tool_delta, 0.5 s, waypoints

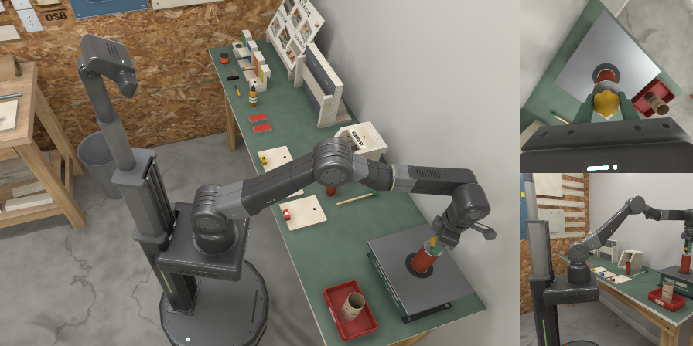R 555 1013 528, 0 100 0, -45 0 -90, 43. Base. Camera 1288, 1 79 62, 100 -2 0

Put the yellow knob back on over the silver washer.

R500500509501500522494 B500500500
